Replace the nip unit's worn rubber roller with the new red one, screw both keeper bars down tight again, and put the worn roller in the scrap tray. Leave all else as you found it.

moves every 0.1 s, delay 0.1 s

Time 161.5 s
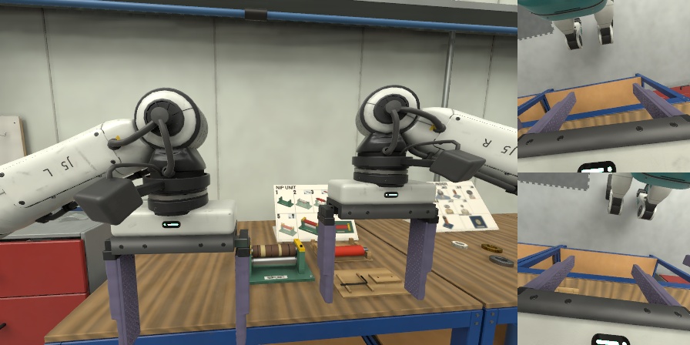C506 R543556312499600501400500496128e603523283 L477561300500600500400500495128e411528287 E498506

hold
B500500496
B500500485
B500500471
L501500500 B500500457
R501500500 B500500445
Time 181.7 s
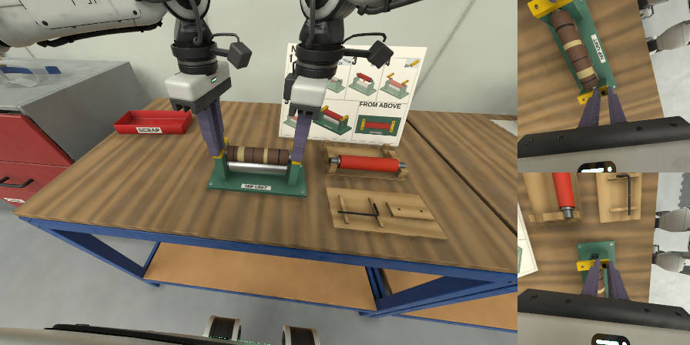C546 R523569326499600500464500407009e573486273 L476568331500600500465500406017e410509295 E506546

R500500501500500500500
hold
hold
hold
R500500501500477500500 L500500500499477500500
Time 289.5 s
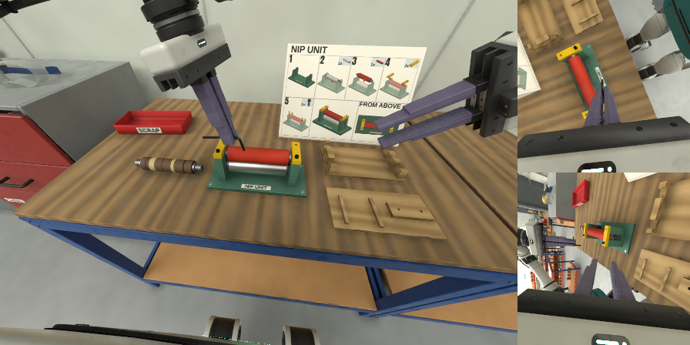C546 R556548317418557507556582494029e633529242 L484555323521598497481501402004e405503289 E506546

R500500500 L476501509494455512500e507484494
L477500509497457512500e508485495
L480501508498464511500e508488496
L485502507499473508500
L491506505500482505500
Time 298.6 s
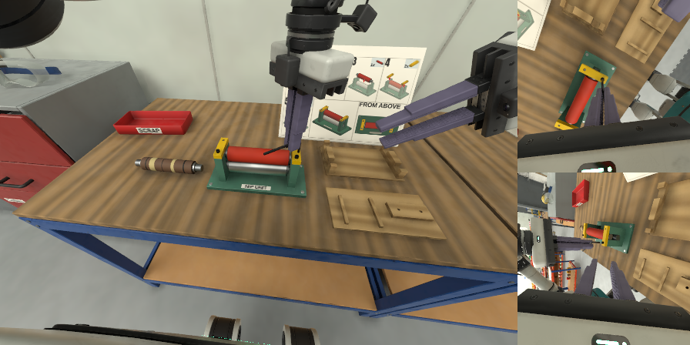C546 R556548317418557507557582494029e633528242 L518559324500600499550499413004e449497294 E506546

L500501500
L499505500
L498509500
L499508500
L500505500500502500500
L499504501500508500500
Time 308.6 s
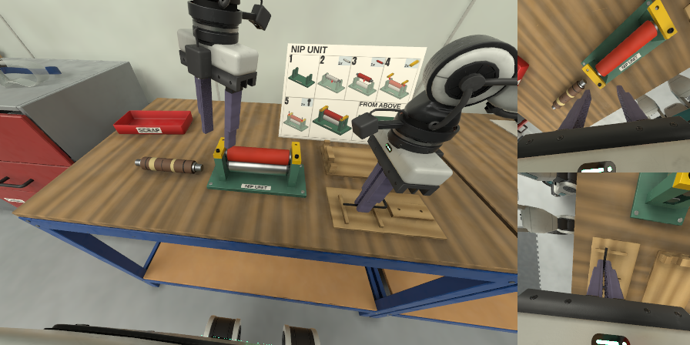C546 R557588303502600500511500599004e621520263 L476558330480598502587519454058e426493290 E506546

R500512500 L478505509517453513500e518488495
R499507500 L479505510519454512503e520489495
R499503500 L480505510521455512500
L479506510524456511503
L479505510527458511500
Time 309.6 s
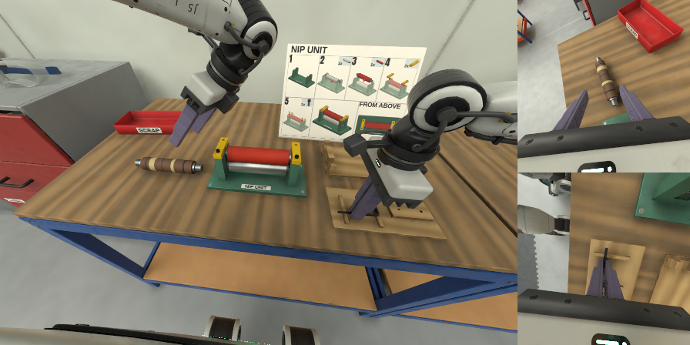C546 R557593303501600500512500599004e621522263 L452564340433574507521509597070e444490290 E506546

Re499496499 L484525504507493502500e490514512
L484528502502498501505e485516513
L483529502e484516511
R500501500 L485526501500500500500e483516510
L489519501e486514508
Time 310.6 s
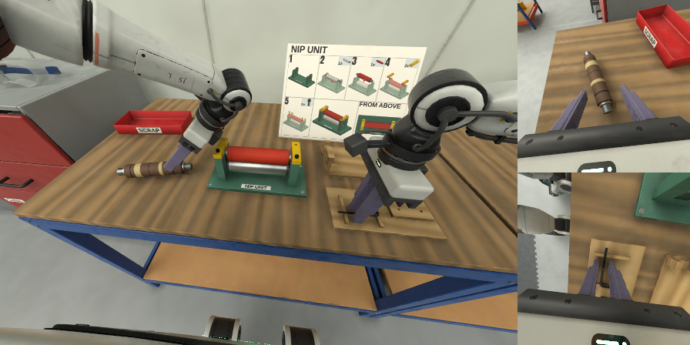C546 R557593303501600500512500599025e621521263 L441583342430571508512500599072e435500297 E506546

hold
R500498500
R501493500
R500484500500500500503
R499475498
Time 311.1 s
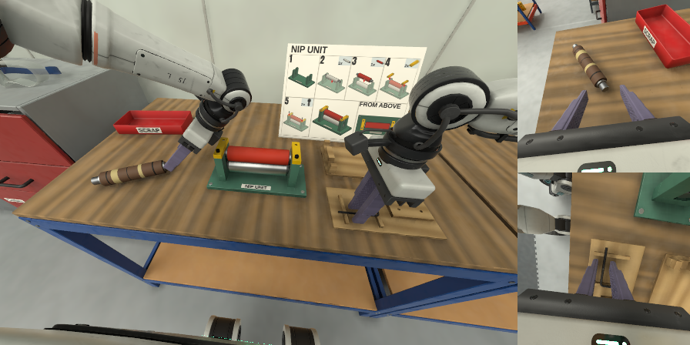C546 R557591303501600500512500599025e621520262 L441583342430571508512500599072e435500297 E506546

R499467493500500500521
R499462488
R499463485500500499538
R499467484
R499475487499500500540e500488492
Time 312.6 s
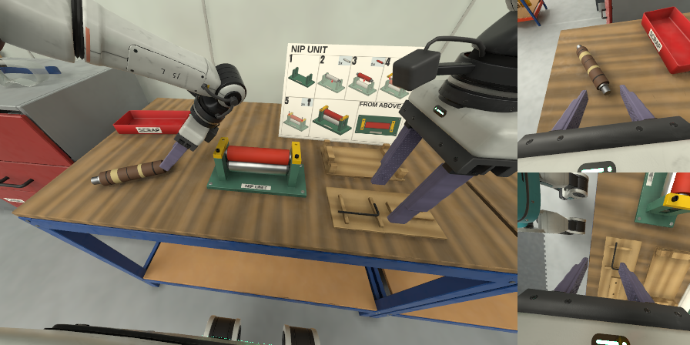C546 R556566295502600500512500599069e621510257 L436581341431572501501500600072e430500296 E506546

L466499492500481500500
L469503493499482501500
L475506495499485502500
L483506497500490501500
L489504499500495501500
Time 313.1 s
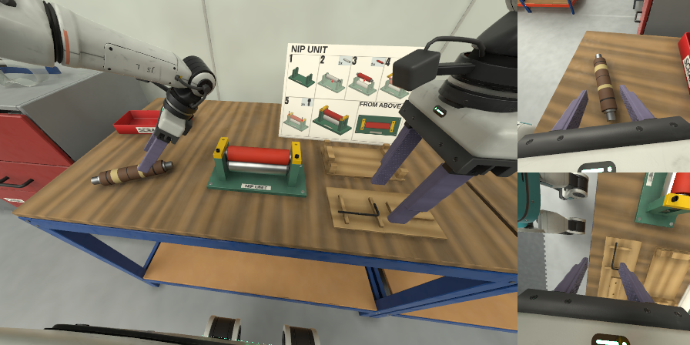C546 R556566295502600500512500599069e621510257 L420582338434572479470500595072e423504297 E506546

L495502500500498501500
hold
hold
hold
L496505499
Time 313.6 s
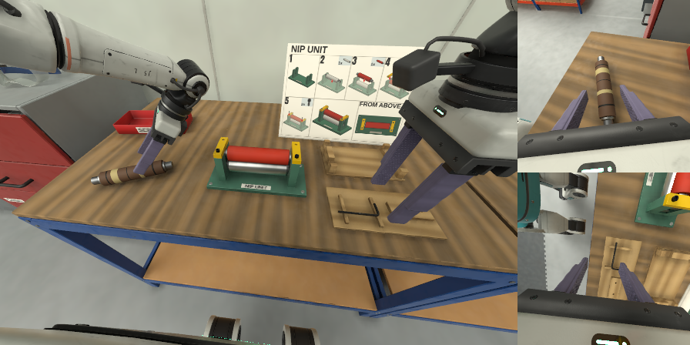C546 R556566295502600500512500599069e621510257 L418583338434571477467500594072e423505297 E506546

L492510497e487509501
R500500500 L487516495
L484519495
L485516496e486510500
L489512497500500500460e485512500
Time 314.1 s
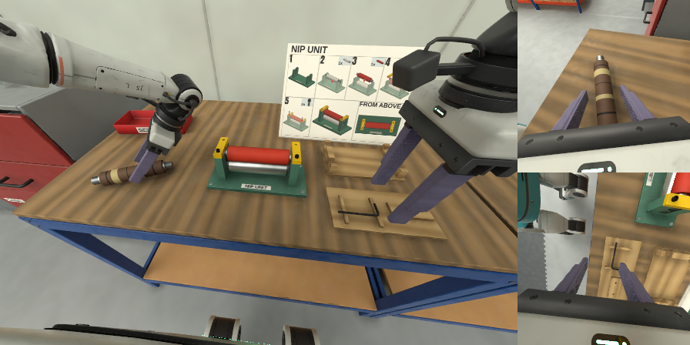C546 R557566295502600500512500599069e621510257 L411591335434571477467500594072e416510297 E506546

L494507498500500500460e491508500
L498502499500500500460e496502499
hold
hold
L499501500500500500473
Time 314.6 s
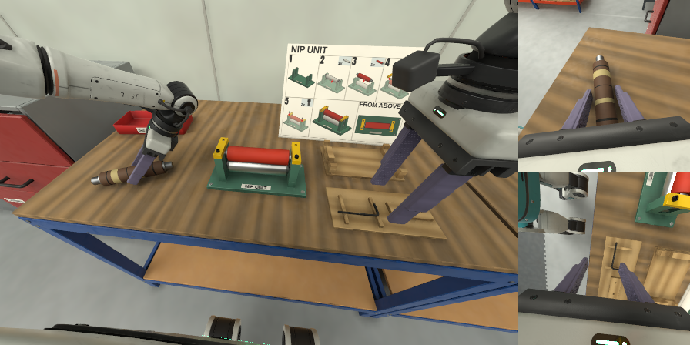C546 R557566295502600500512500599069e621510257 L410593335434571477467500594040e413512297 E506546

hold
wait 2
L500494500
L500486500
L501471502
L502460506500501500500
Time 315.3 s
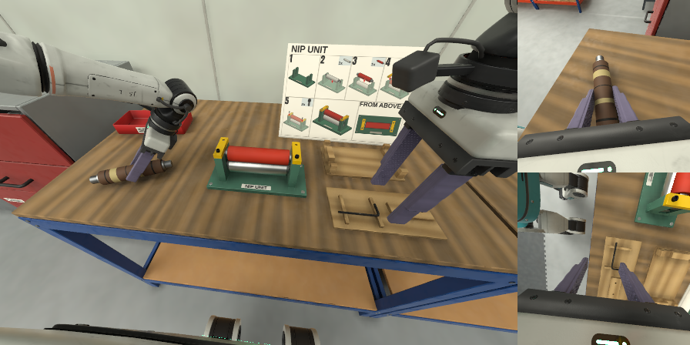C546 R557566294502600500512500599069e621510257 L410589335434572477467500594040e412509296 E506546

L505463515500505500500
L507473525500508500500
L510485537500512500500
L513495544501515500500
L513500545501516501500
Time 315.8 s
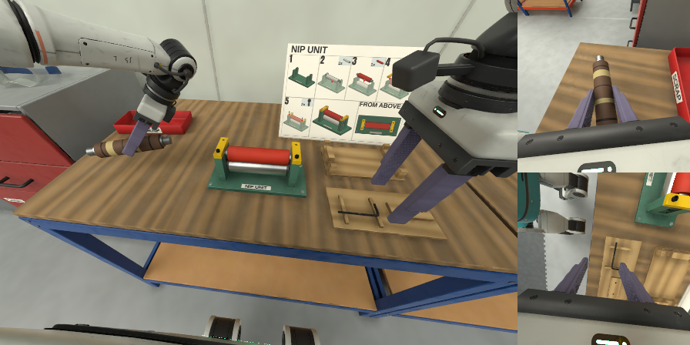C546 R557566294502600500512500599069e621510257 L413575349432573487481501598040e420507298 E506546

L512500541501514502500
L509499529501510502500
L505498517501506501500
L502498508501503500500
hold
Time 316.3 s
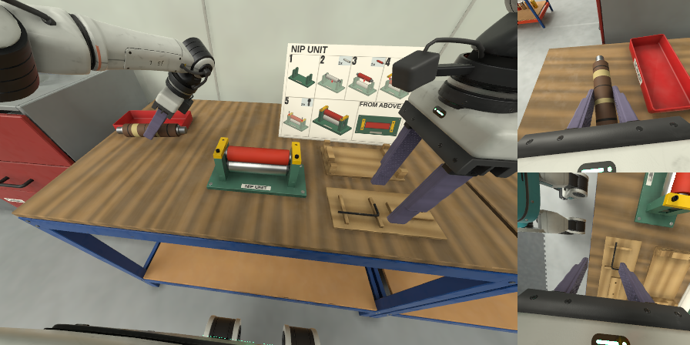C546 R557566294502600500512500599069e621510257 L418576365430572500500500600040e428511301 E506546

L501499500500501501500
hold
L500498500
L498498499500499500500 B500500499
R501500499 B500500497
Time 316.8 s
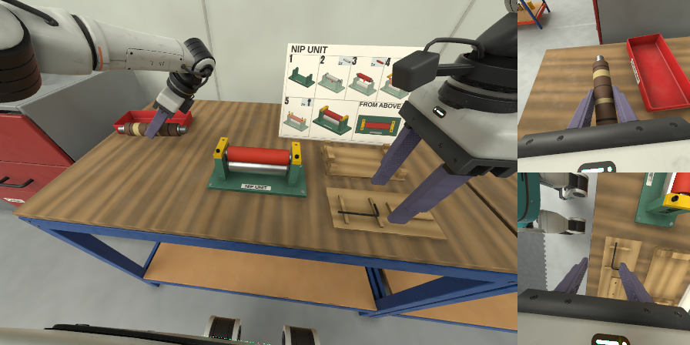C546 R557566294502600500512500599069e621510257 L418576365430571501501500600040e428511301 E506546

R502500498 L498498498 B500500495
R502500498 L498498498 B500500494
R502500498500501500500 L495498497500499501500 B500500492
R503500498 L493499496500498501500 B500500490
R503500498500501500500 L492498495 B500500488
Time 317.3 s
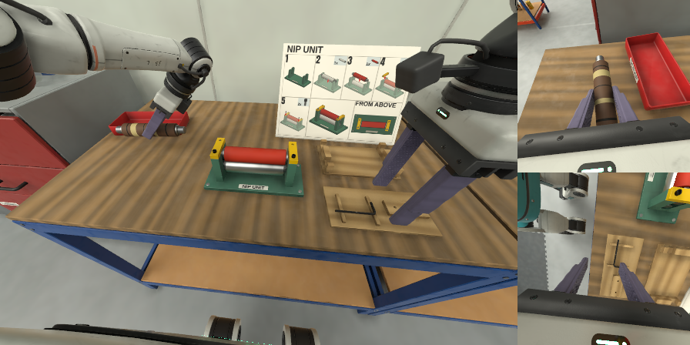C546 R557566294502600500513500599069e622511255 L416576364430571500500500600040e427511301 E506546

R502500498 L491498494500498500500 B500500486
R502499498501501500500 L489498493500497500500 B500500485
R502500499 L487499492500497500500 B500500484
R502500499 L485498491500497500500 B500500482
R502500498499501500500 L484498490500497501500 B500500481
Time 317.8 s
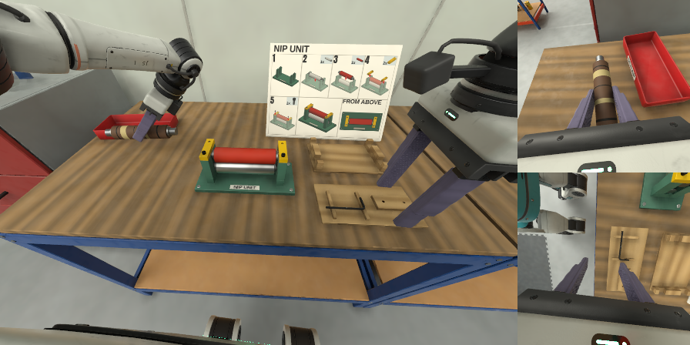C546 R559566293502600501514499599069e623511254 L409576360430572497495500600040e421509299 E506546

R502500498 L483498488500497501500 B500500480
R502500499 L482498487500496500500 B500500479
R502500498 L481498486500496500500e486494492 B500500478
L481498486500496500500 B500500478
R501500499 L480498485500496501500 B500500477
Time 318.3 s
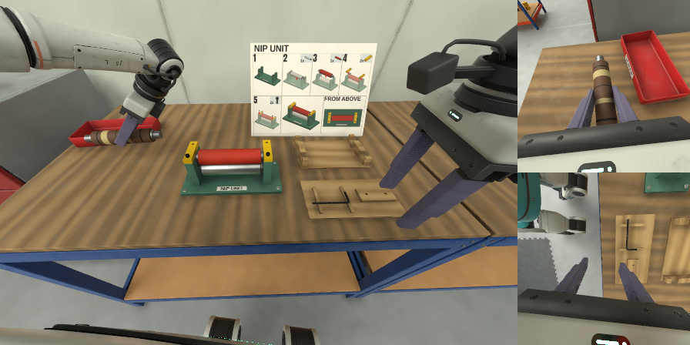C546 R560566292502600500515500599069e624512253 L399576353430571492488499599040e412507295 E506546

R501500499500501500500 L479498484500495501500 B500500477
L479499483499495500500 B500500476
L479498483499495500500 B500500476
L479498482500495500500 B500500477
L479498482500495501500 B500500477
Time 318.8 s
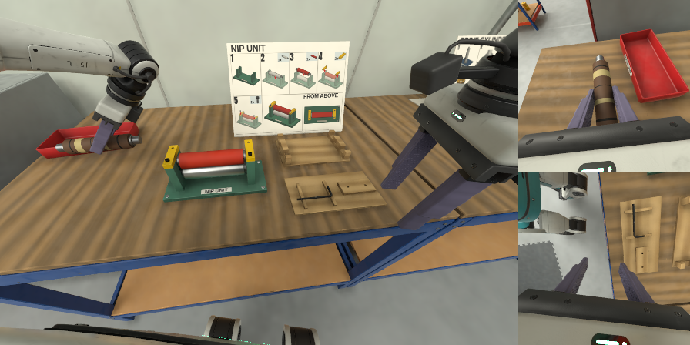C546 R560566292502600500516500599069e624512253 L387576344431571486479500598040e402506289 E506546

L480499481500496501500 B500500477
L481498481500496500500 B500500478
R500500500 L481498481500495500500 B500500479
R499500500 L482498482500495500500 B500500479
R499500501500499500500 L483498482499496501500 B500500480
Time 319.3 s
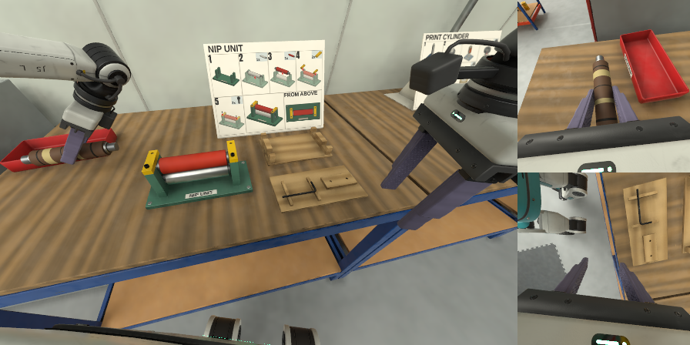C546 R560566292502600500516500599069e624512253 L376576334433572480471499596040e392506281 E506546

L484498482499496501500 B500500482
R499500501 L485499482500496500500 B500500483
R498500501 L486498483500496500500e484507486 B500500484
L487498485500496501500 B500500486
R499499501500499500500 L489499486500497501500 B500500487
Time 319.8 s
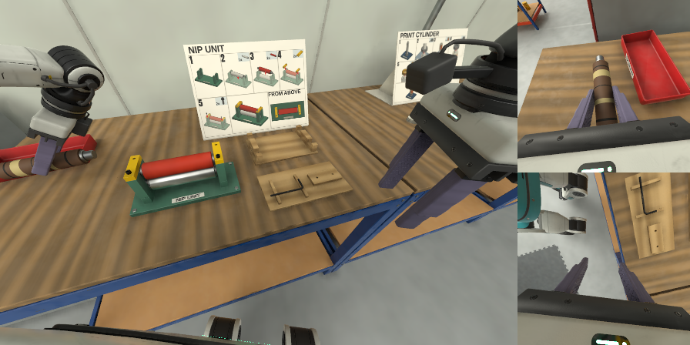C546 R559566293502600500515500599069e623511254 L367576324435571475464500593040e384509274 E506546

R498499502 L490498487500497500500 B500500489
R498500501 L491498488499497500500 B500500491
R498500501501499500500 L492498489 B500500493
R498500502 L494499491500498501500 B500500494
R498500502500499500500 L495498493 B500500496
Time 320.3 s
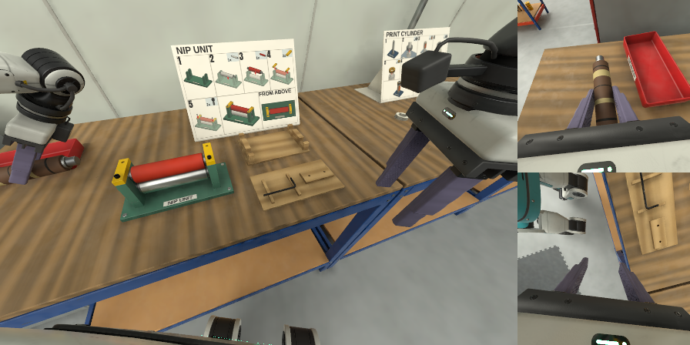C546 R558566293502600501513499599069e622511255 L362576317436571472460500591040e379511268 E506546

R498500502 L496498495500499500500
R498500501500499500500 L497498495500499500500
L498498496
R499500501
hold
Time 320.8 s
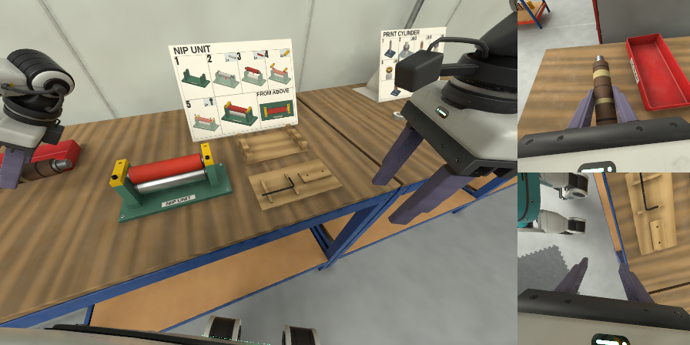C546 R557566294502600500512499599069e621511257 L360576315436571471458499591040e377512266 E506546

L500499500
hold
L500498499
hold
hold
L500498501
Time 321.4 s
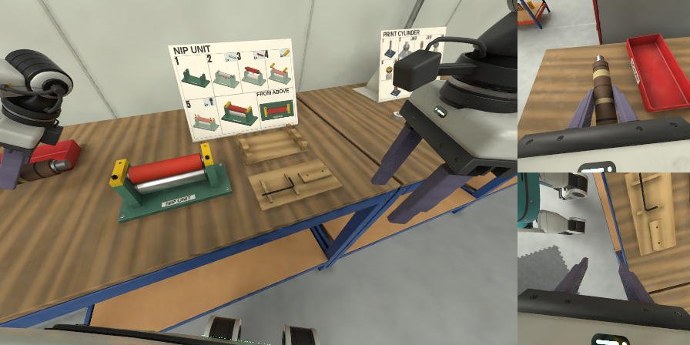C546 R557566295502600500512499599069e621511257 L359576315436571471458499591040e377512265 E506546

L496499504
L490499509
L480500516e500510507
L471501522e500516510
L464502526e503517514
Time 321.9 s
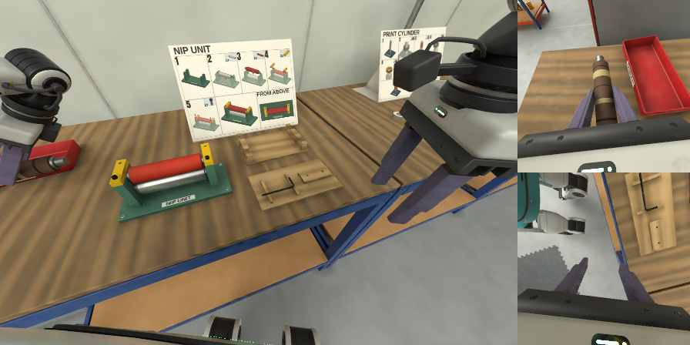C546 R557566295502600500512499599069e621511257 L353576320437572470457500590040e377516269 E506546

L463500530e508517520
L463501530e513514523
L463502530e519511526
L467501527e521514526
L472501524e524519528
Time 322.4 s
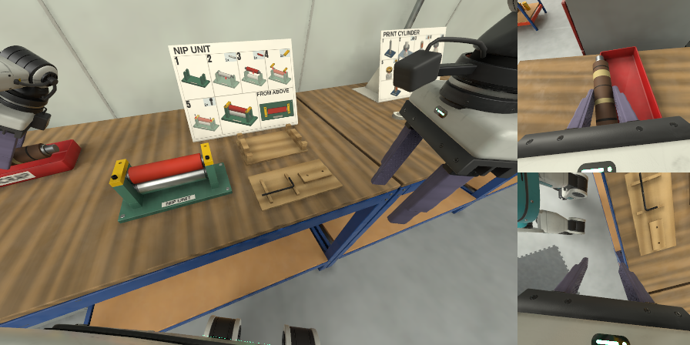C546 R557566294502600500512499599069e621511257 L332578335437572470457500590040e386524283 E506546

L477501519e527519527
L484500513e527516523
L492499508
L497497504
L500497502500501501500
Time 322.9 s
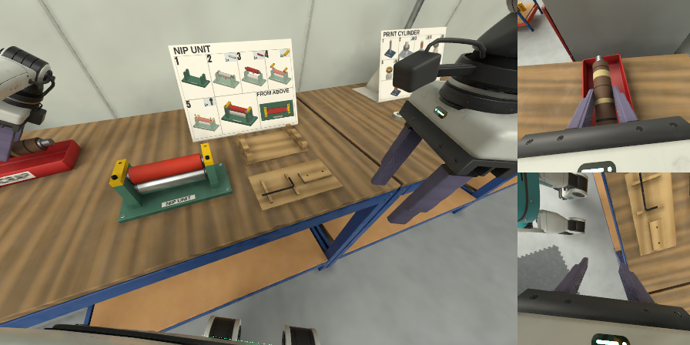C546 R557566294502600500512499599069e621511257 L323579343437572471458500591040e398532294 E506546

L500497500
hold
hold
hold
L498505499
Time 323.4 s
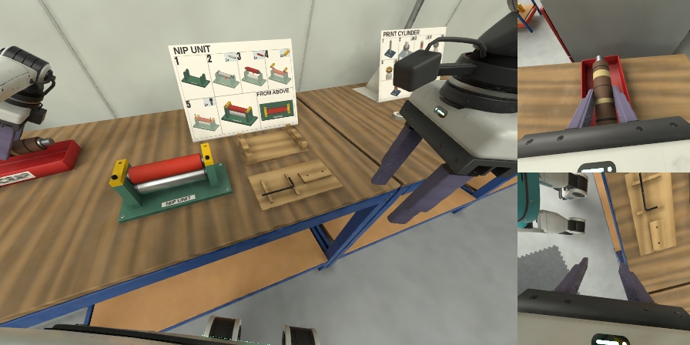C546 R557566295502600500512499599069e621511257 L323579343436571471458500591040e397532294 E506546

L497512498500499501500
L498519498
L500522500
L500518500
L501511500
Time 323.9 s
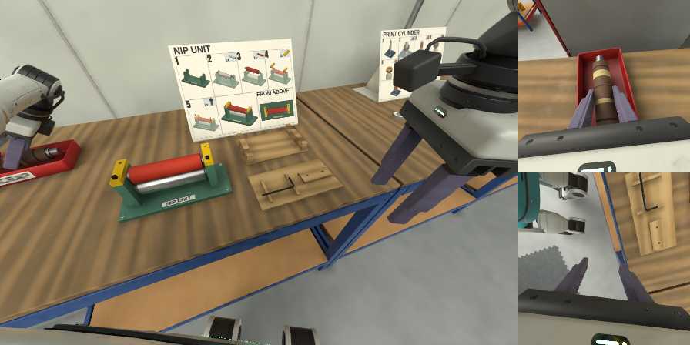C546 R557566294502600500512499599069e621511257 L322590342436571470457499590040e397537294 E506546

L501504500
L500502499500500499515
hold
hold
hold
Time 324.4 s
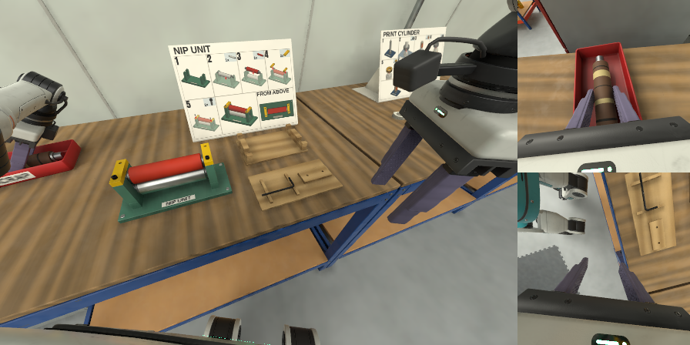C546 R557566295502600500512499599069e621511257 L322591342437572471457499590055e397538294 E506546

hold
hold
hold
L502495501
L504488502
L508477503
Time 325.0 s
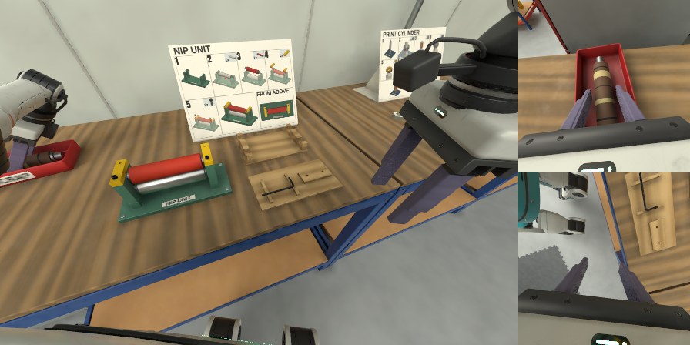C546 R557566295502600500512499599069e621511257 L323589342437571470457500591055e397537294 E506546

L512469502500500500513
L517469497
L521474491
L524476487500499500528
L530475483
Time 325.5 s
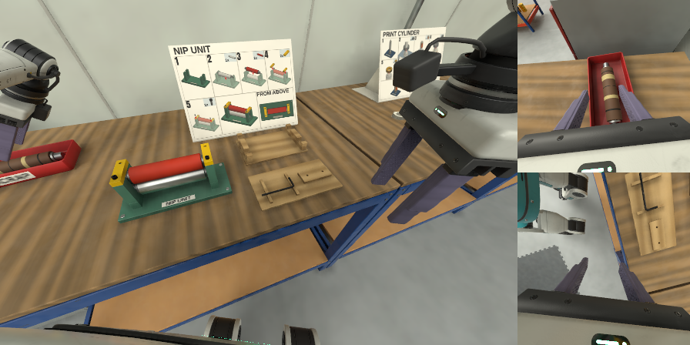C546 R557566295502600500512499599069e621511257 L333573340436571471458499591084e389524286 E506546

L534474481499500500512
L533476482
L527480485499499500504
L519486490e499490494
L511493494
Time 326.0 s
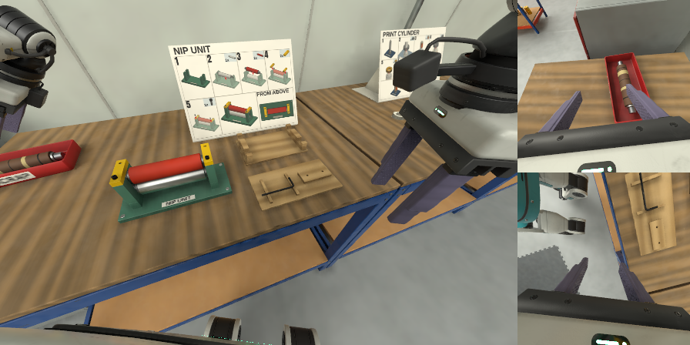C546 R557566295502600500512499599069e621511257 L348561332435571471458499591100e383517277 E506546

L505497498500499499500
hold
hold
hold
hold
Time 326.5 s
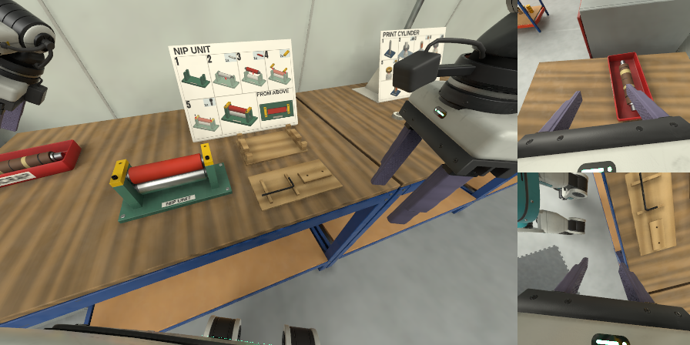C546 R557566295502600500512499599069e621511257 L349561331436571471457499590100e383516277 E506546

hold
hold
hold
hold
hold
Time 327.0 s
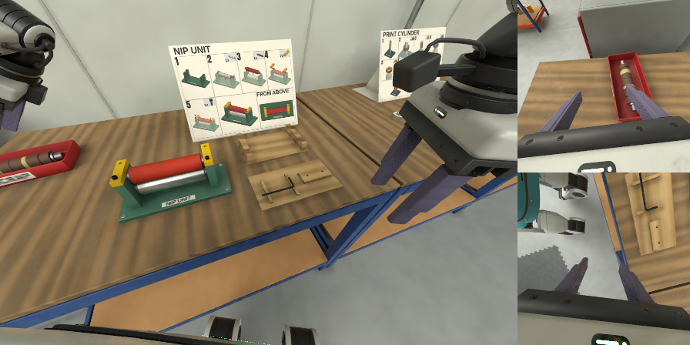C546 R557566295502600500512499599069e621511257 L349561331436571470457499590100e383516277 E506546

done
